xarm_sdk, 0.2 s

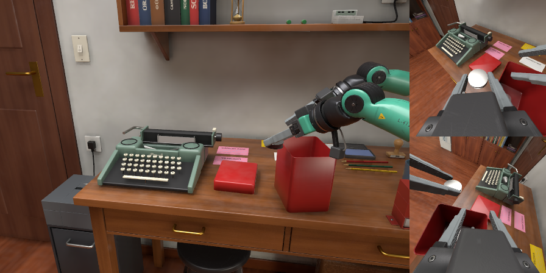R 301 -77 216, 74 29 -61, 49 -85 19, 56. L 329 30 213, 72 -39 -58, -48 -88 0, 47. Base. Camera 205 764 497, 38 -85 -36, -92 -40 -1
right.set_servo_cartesian([300.8, -76.9, 216.3, 162.9, -50.5, 43.1])
right.set_gripper_position(600)
left.set_servo_cartesian([328.8, 30.2, 212.9, -179.8, -54.5, -28.7])
left.set_gripper_position(502)
base.move(0.0, 0.0, 0.0)

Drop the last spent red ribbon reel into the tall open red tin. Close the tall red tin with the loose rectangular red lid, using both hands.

right.set_servo_cartesian([359.7, -109.2, 219.5, 139.7, -40.1, 69.0])
left.set_servo_cartesian([296.5, -18.1, 213.0, -179.8, -54.5, -38.1])
left.set_gripper_position(397)
base.move(0.2, 0.0, 0.0)
